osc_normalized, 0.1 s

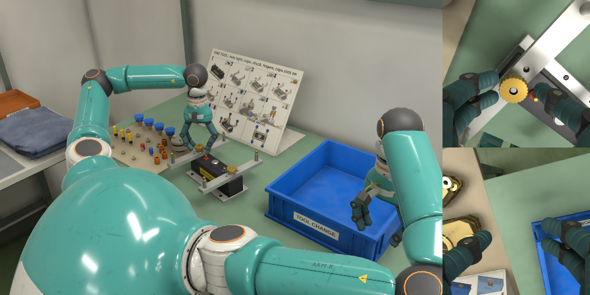R 368 -380 183, 0 0 -100, 15 99 0, 51, tips 0 -34 145, 12 34 147, -12 34 147. L 466 253 93, -1 1 -100, 50 -87 -2, 36, tips 0 27 145, 12 -26 146, -12 -26 147. Camera -286 -602 774, 60 61 -52, 69 -72 -4

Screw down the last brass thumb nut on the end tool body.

[0.000, 0.000, 0.000, 0.000, 0.000, 0.000, 0.20, 0.000, 0.000, 0.000, 0.000, 0.000, 0.000, 0.000, 0.000, 0.000, 0.003, 0.002, -0.001, -0.001, 0.000, 0.317, 0.43, 0.000, 0.000, 0.000, 0.000, 0.000, 0.000, 0.000, 0.000, 0.000]
